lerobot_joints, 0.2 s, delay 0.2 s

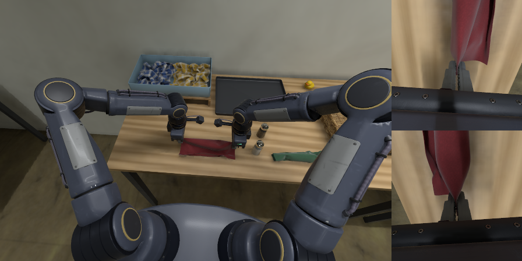R joints 4 44 19 107 -48 47 -41, 444 -130 47, 0 0 -100, 100 0 0, 4. L joints 22 57 50 104 -70 66 -27, 453 110 47, 0 0 -100, -100 0 0, 4. Torso joints 571. Base. Head 5 55. Camera 46 6 714, 57 5 -82, 9 -100 0
{"right_j1.pos": 3.7, "right_j2.pos": 43.7, "right_j3.pos": 18.6, "right_j4.pos": 106.7, "right_j5.pos": -48.2, "right_j6.pos": 46.5, "right_j7.pos": -40.7, "right_grip.pos": 3, "left_j1.pos": 22.4, "left_j2.pos": 57.2, "left_j3.pos": 49.6, "left_j4.pos": 103.9, "left_j5.pos": -70.2, "left_j6.pos": 66.1, "left_j7.pos": -26.9, "left_grip.pos": 4, "t1.pos": 571.1, "forward.pos": 0.0, "left.pos": 0.0, "turn_left.pos": 0.0, "pan.pos": 4.9, "tilt.pos": 55.0}

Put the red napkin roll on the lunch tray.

{"right_j1.pos": 3.7, "right_j2.pos": 43.4, "right_j3.pos": 18.8, "right_j4.pos": 106.7, "right_j5.pos": -47.9, "right_j6.pos": 46.8, "right_j7.pos": -40.9, "right_grip.pos": 4, "left_j1.pos": 22.4, "left_j2.pos": 56.9, "left_j3.pos": 49.8, "left_j4.pos": 103.9, "left_j5.pos": -69.9, "left_j6.pos": 66.3, "left_j7.pos": -27.0, "left_grip.pos": 4, "t1.pos": 571.3, "forward.pos": 0.0, "left.pos": 0.1, "turn_left.pos": 0.0, "pan.pos": 5.0, "tilt.pos": 55.0}
